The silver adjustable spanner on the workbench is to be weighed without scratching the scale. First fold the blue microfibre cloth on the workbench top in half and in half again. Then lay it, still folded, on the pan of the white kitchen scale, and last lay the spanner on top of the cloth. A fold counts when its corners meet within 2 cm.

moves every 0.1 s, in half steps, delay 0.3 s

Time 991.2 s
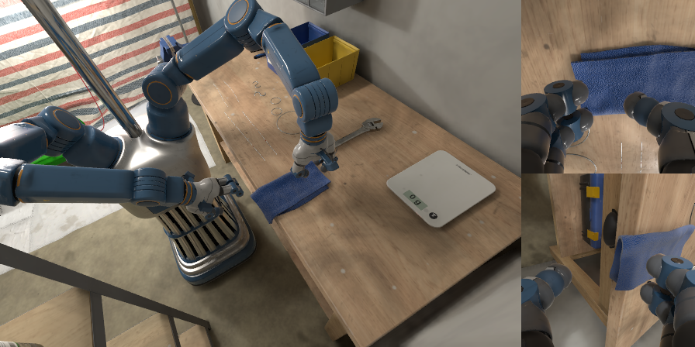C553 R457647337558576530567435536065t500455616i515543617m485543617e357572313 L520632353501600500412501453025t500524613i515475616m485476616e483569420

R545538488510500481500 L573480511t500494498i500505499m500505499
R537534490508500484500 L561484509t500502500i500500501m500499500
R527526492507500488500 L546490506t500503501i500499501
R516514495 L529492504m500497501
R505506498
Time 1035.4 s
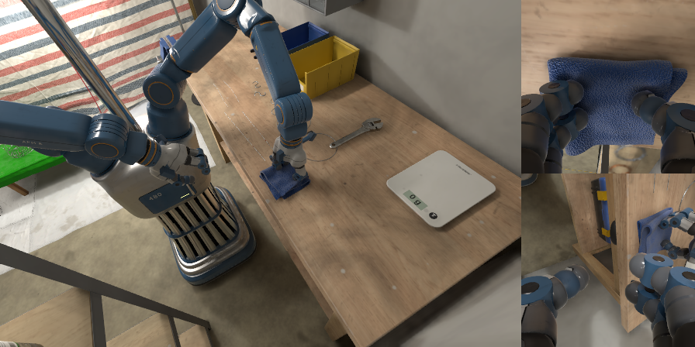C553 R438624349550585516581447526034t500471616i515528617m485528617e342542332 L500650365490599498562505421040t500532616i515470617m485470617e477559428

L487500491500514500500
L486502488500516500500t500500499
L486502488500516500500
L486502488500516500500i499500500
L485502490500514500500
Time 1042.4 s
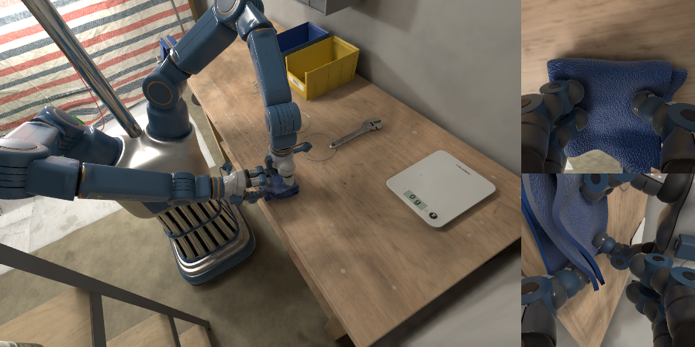C553 R481642345589541522540409510034t500471616i515527617m485528617e373573321 L493651360490600501541505409040t500532616i515470617m485470617e478560425

R493490496
R495494497
hold
hold
R503502504500500504500
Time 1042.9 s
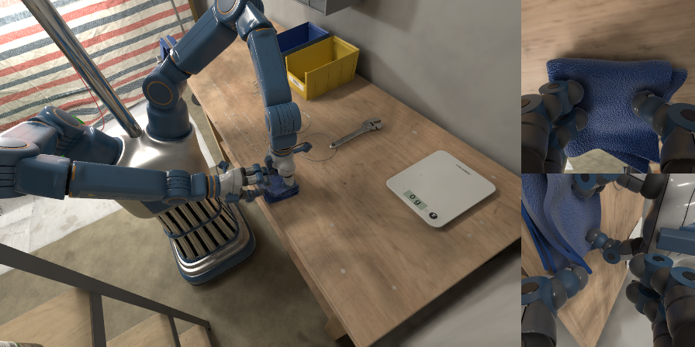C553 R479639345589541522539409510034t500471616i515527617m485528617e370571320 L493651360490600501541505409040t500532616i515469617m485470617e478560425

R507504508498500508500
R509508509498500508500 Lt500501500
R510510507497500510500 Lt500500499
R510510507497502510500 Lt500499500
R510510507498500508500 Lt500500501i501500501
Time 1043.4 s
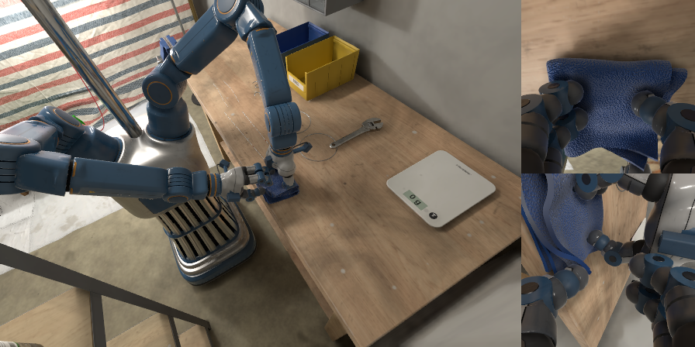C553 R481640346587545521543411511034t500471616i515527617m485528617e373570322 L493651360490600501541505409040t500532616i515469617m485470617e478560425

R506510505498500508500 Lt500500501
R505510503499500506500
R504508505499500506500
R504508505499500506500
R504504502
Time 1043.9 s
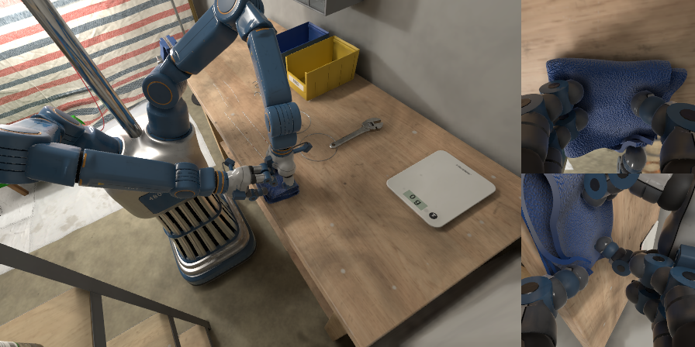C553 R483643347583552520550414512034t500471616i515527617m485528617e377569326 L493651360490600501541505409039t500532616i515469618m485470617e478560425

R502502501 Lt500501500
hold
hold
R493500496499500497500 Li500499500
R488500493500500496500 Li500499499
R484502492501500494500
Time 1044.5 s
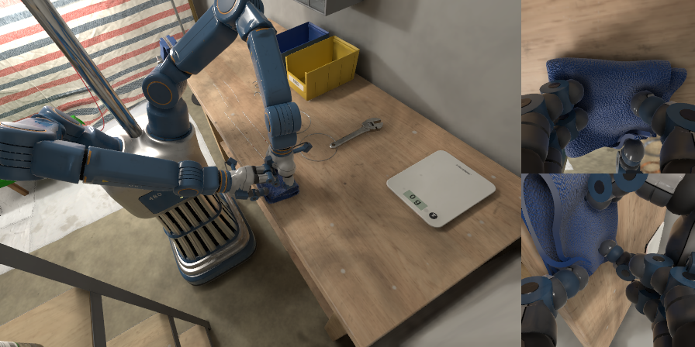C553 R483644348582554520553416513034t500471616i515527617m485528617e378569327 L493651360490600501541505409039t500532616i515470618m485470617e478560425

R486502493501500494500 L500500500
R491500495t500499501 L500490500
R496498498501500498500t500499500 L502480501
L501476503
L501474503i500501500
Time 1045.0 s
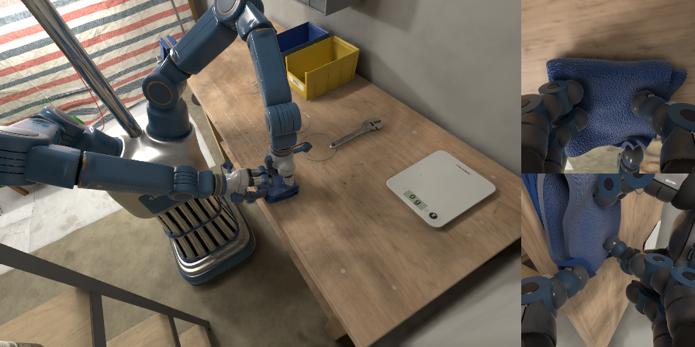C553 R480645346584550520549414512034t500471616i515527617m485528617e375569324 L493650360490600501541505409040t500532616i515469617m485470617e478560425

L502474501
L502478501
L501488503
hold
L500498500
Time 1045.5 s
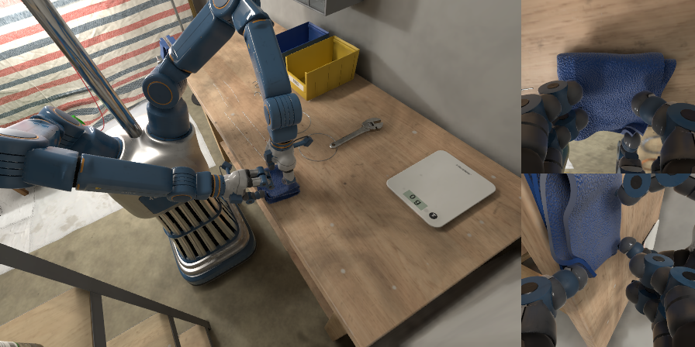C553 R480645346584550520549413512035t500470616i515527617m485528617e375569324 L494644360490600501541504409040t500532616i515469617m485470617e475557426

hold
hold
hold
R491502495t500495500i500506500m500505500
R482504491
R479508489t500496500i500505500
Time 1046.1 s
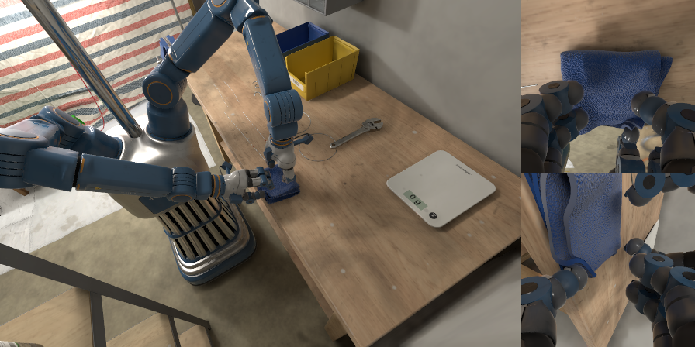C553 R480645346584550520549413512035t500470616i515527617m485528617e375569324 L494643360490600501541505409040t500532616i515470617m485470617e475556426

R480512492
R481518492500500504500
R482524491499500506500
R481526492
R485524494498500504500
